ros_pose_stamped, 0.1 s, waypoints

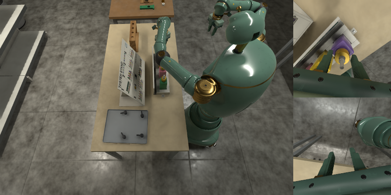R 361 -314 223, 0 0 -100, -94 35 0, 40. L 576 -5 149, 0 0 -100, -17 -98 0, 47. Base. Camera -18 704 1071, 34 -30 -89, -70 -71 -3
right_pose: {position: {x: 0.3609, y: -0.3140, z: 0.2226}, orientation: {x: 0.570, y: -0.822, z: -0.001, w: 0.001}}
right_gripper: {position: 0.0397}
left_pose: {position: {x: 0.5762, y: -0.0054, z: 0.1487}, orientation: {x: -0.996, y: 0.087, z: 0.001, w: 0.002}}
left_gripper: {position: 0.0473}
base: {forward: 0.0000, left: 0.0000, turn_left: 0.000}

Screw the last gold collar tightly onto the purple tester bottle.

right_pose: {position: {x: 0.3612, y: -0.3139, z: 0.2224}, orientation: {x: 0.573, y: -0.820, z: -0.001, w: 0.000}}
left_pose: {position: {x: 0.5768, y: -0.0052, z: 0.1485}, orientation: {x: -0.991, y: -0.133, z: 0.000, w: 0.001}}
base: {forward: 0.0007, left: 0.0002, turn_left: 0.001}
